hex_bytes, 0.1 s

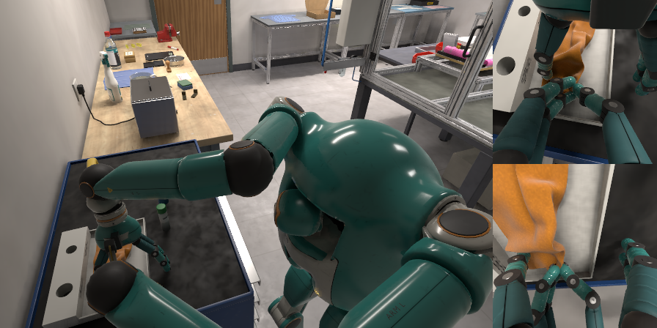R -264 595 385, 12 97 -23, 94 -3 35, 126, tips 0 -75 145, 12 74 147, -12 74 146. L -274 583 352, -33 80 50, 90 11 42, 0, tips 0 5 147, 12 -7 148, -12 -4 148. Base. Camera 619, -1 60 80, 100 1 0

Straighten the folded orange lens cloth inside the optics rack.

8008008008008008000008008008008008008008008008007FC80C7FD800800800FFF800800800800800800800800800800800800
